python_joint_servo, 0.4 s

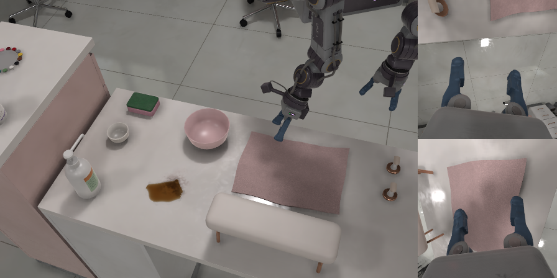R joints 125 -10 14 131 37 9 -53, 299 -272 857, 19 -47 -86, -93 20 -31, 72. L joints 108 11 74 110 62 -10 143, 311 0 924, -1 -18 -98, -74 -66 13, 72. Torso joints 478. Base. Camera 1022 -511 1804, -61 3 -79, 17 98 -9
right.servo_j([2.180, -0.169, 0.237, 2.294, 0.639, 0.150, -0.923])
right.gripper.move(0.072)
left.servo_j([1.879, 0.186, 1.287, 1.923, 1.074, -0.183, 2.501])
left.gripper.move(0.072)
torso.move(0.478)
base.move(0.000, 0.000, 0.000)

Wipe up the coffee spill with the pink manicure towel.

right.servo_j([2.094, -0.191, 0.309, 2.253, 0.826, 0.246, -1.127])
left.servo_j([1.882, 0.186, 1.289, 1.924, 1.075, -0.186, 2.502])
torso.move(0.477)
